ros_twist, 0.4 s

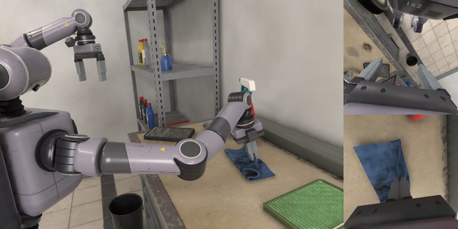R 459 -639 27, 13 -21 -97, 56 -79 24, 4. L 336 -63 325, 0 0 -100, 0 100 0, 94. Camera -318 -740 421, 85 45 -29, 45 -89 -8

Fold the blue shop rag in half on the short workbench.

right_twist: {linear: {x: 0.002, y: -0.003, z: 0.007}, angular: {x: 0.00, y: 0.00, z: 0.00}}
right_gripper: {position: 0.025}
left_twist: {linear: {x: 0.000, y: 0.000, z: 0.000}, angular: {x: 0.00, y: 0.00, z: 0.00}}
left_gripper: {position: 0.094}
